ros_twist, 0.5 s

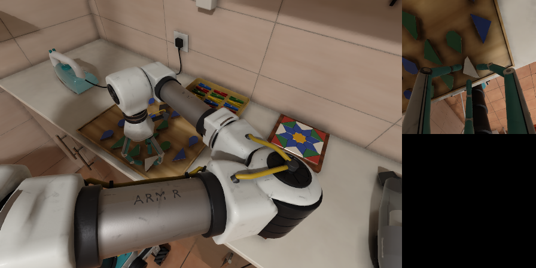R 361 -114 38, 0 0 -100, -83 -56 0, 43, tips 0 -28 200, 24 14 200, -24 14 200. Base. Camera 144 -430 598, 56 31 -76, 54 -84 5

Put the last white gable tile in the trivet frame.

twist: {linear: {x: 0.000, y: 0.000, z: -0.029}, angular: {x: 0.00, y: 0.00, z: 0.00}}
gripper: {position: 0.030}
thumb: {thumb_x: 0.000, thumb_y: 0.014, thumb_z: 0.000}
index: {index_x: -0.013, index_y: -0.007, index_z: 0.000}
middle: {middle_x: 0.013, middle_y: -0.007, middle_z: 0.000}
cmd_vel: {linear: {x: 0.000, y: 0.000}, angular: {z: 0.000}}
